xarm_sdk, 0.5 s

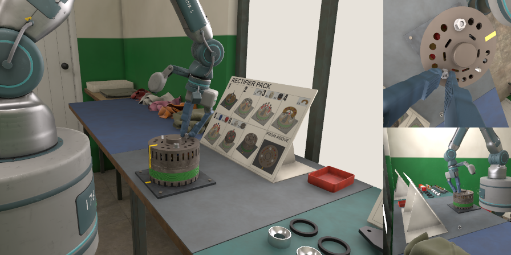R 405 247 134, -23 11 -97, -88 40 26, 12. Camera 328 -631 399, 10 96 -27, 99 -11 0
arm.set_servo_cartesian([405.3, 246.9, 134.3, 165.2, 0.2, -114.2])
arm.set_gripper_position(111)

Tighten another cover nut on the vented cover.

arm.set_servo_cartesian([407.4, 247.2, 135.0, 165.1, 0.1, -135.3])
arm.set_gripper_position(86)
